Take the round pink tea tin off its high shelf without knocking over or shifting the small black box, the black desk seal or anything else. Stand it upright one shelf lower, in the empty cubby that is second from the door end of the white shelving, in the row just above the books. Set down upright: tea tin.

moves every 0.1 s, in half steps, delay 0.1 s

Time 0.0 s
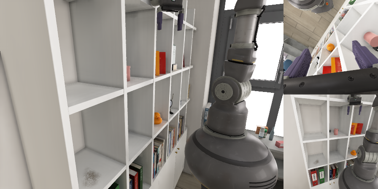C515 R536479448500600500403500474094e593448392

hold
R500508498508496503500
R502520496520488506500
R501534492531480509500
R501542490537476512500
R495548489539474516500
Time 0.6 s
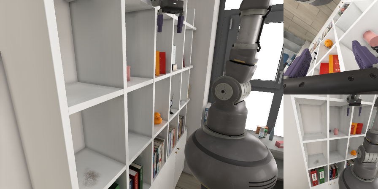C515 R536483448497599510405500467094e596449388

R487550493536472518500
R477554494536472518500
R467558493534470519500
R452564495534470519500
R438568500532468521500
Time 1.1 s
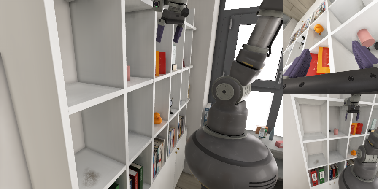C515 R532494446481592533414500449094e608452375

R421572506530468523500
R404574511528466523500
R390578511526466525500
R382578510526464525500
R378578510524464526500
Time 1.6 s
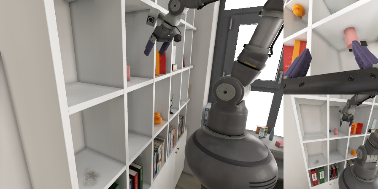C515 R515509448459580544427501431094e609453374

R380572512522466526500
R395562510516470524500
R415550506512476519500
R443534502507484513500
hold
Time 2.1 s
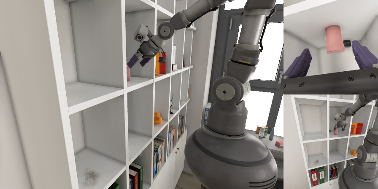C515 R493522450439566543444501417094e598449386

R490506499502496504500
hold
hold
hold
R487510507
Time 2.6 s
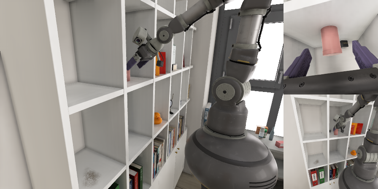C515 R491524450436564542446500416094e595449388

R477520514
R470526519
R472526519
R478522516
R483520512
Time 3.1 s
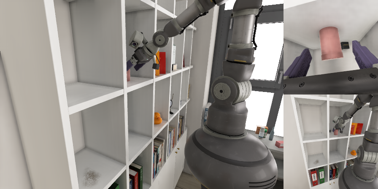C515 R487528453436564542446500416094e589448391

R483520512
R481520514
R481516514
R483514512
R485514511
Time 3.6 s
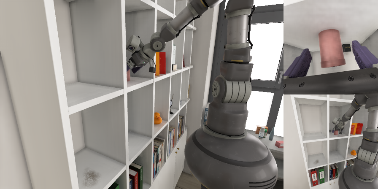C515 R483532456436564542446500416094e583449394

R485514509
R485514511
R483516510
R481520514e460506498
R483520512e460508498
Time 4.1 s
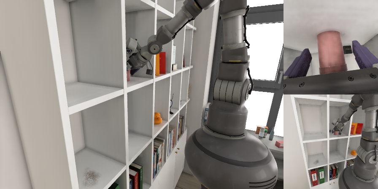C515 R480535458436564542446500416094e577449395

R487516507e472506497
hold
hold
R502498500500500500460
R500498500500500500460
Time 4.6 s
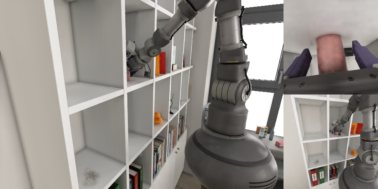C515 R478537459436564542446500416094e572450395

R498500500500500500460
R500500500
R502500500500500500460
R502498500500500500460
R500498500500500500490
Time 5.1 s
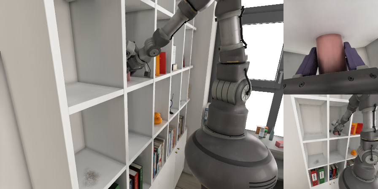C515 R478537459436564542446500416058e572450395

R500498500500500500490
R500490500500500500490
R502472500
R504452500
R510436497
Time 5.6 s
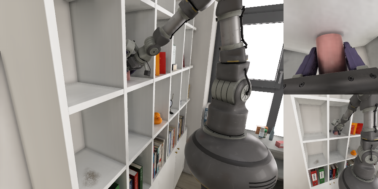C515 R477535459436564542446500416058e573450396

R513440495
R511460495
R504480496
hold
hold
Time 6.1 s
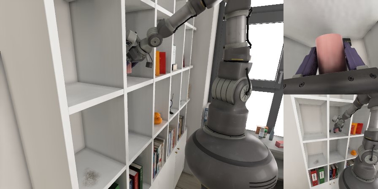C515 R479526459436564542446500416058e584449402

hold
R512498481500490500500
R522498458500480500500e559500534
R537496429500468500500e597504556
R551496407500460500500
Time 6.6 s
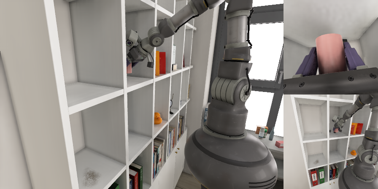C515 R481526455433564538451501413058e588449403

R559500391498454500500
R562506378498450500500
R559510369498450500500
R554512363498450500500
R536514359498450500500
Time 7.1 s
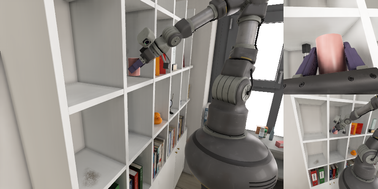C515 R492526433425564515481501402058e612453418

R518518355498450498500
R492526355498452498500
R474534355498454498500
R460548359498458500500
R453562367498464500500
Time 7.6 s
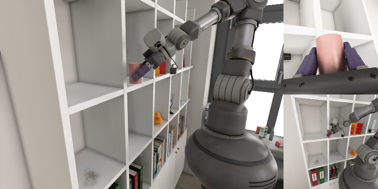C515 R493531404424564490514501401058e614456427

R449578380498470500500e366456372
R450592395498474500500e356468355
R453602409500478500500e348488332
R457610423500480502500e348510306
R464616434502482502500e346538292
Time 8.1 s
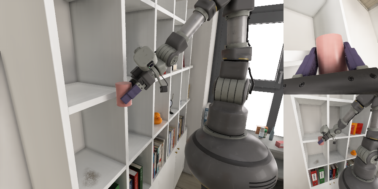C515 R483548381428565474533499406058e587449403

R471626445500482502500e343570298
R480638462500484500500e338604307
R488646483500484500500e341636321
R502646504500488500500e346654350
R514642519500490502500e356658395
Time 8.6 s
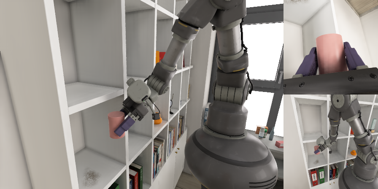C515 R478574372432565466544500410058e555462363

R525636537e362646452
R529634553e366642491
R536628566
R543622575500504498500
R550608585500508498500
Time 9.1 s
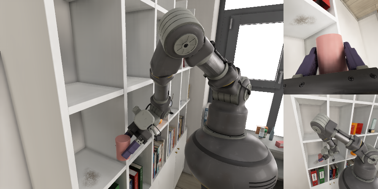C515 R483602381432564464547500412058e527493352

R555594598500512498500
R555578612500518498500
R552564622500526498500
R539548632500534500500
R524536639502542500500
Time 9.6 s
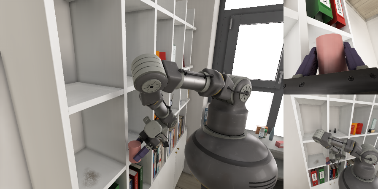C515 R494620402429564472537500407058e508520364

R502526643502546500500
R482520645502548500500
R468516644500550498500
R458514643500550500500
R454514636502550500500
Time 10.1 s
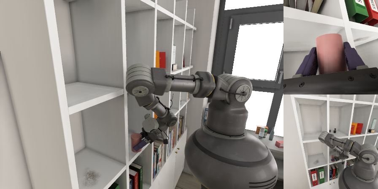C515 R492625431424564495506499400058e501528383

R457514626502546500500
R464516603502540500500
R472520578502532500500
R483530547502522500500
R492538521502514498500
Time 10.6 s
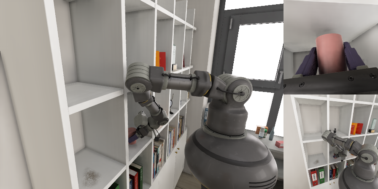C515 R485629453425564517478500403058e500528394

R497540506500508500500
R500536500
R502522500500502500500
hold
hold
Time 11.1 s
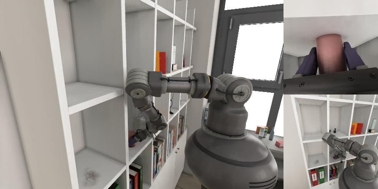C515 R484635455426564521473500404058e500534395

hold
R500506500498500500517
hold
hold
hold
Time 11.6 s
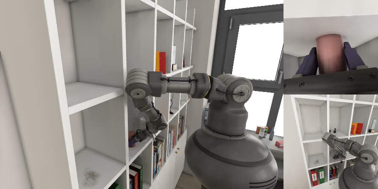C515 R484635455426564521473500404059e500534395

hold
hold
R509494495500500500519
R523484492
R546472486e500482498
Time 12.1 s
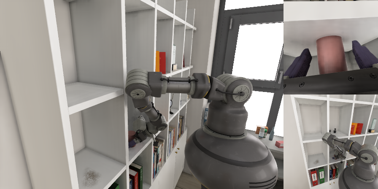C515 R485636455426564521473500404094e500534395

R570458481e502480502
R587450476e502480504
R595446473e501484506
R589450475
R575458477
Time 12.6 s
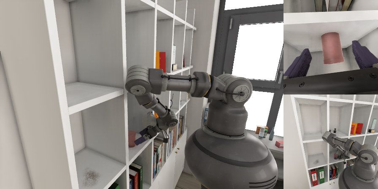C515 R500627450426564521473500404094e500531395

R552470483
hold
R511494495
hold
R502500500
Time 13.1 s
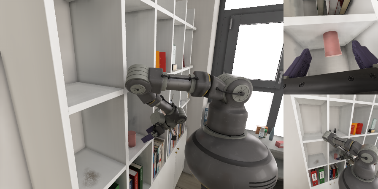C515 R508622448426564521473500404094e500530396

hold
hold
hold
hold
hold
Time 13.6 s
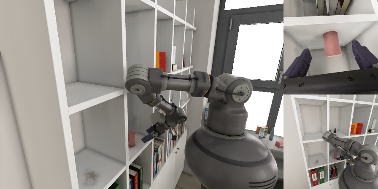C515 R508622448426564521473500404094e500530396

hold
hold
hold
hold
hold
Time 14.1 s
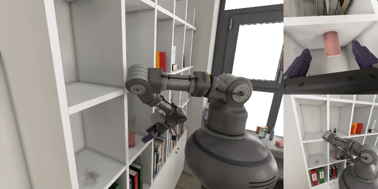C515 R508622448426564521473500404094e500530396

hold
hold
hold
hold
hold
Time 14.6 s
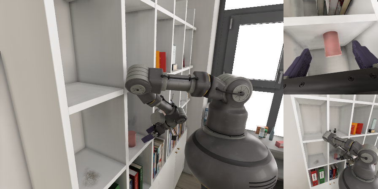C515 R508622448426564521473500404094e500530396

done
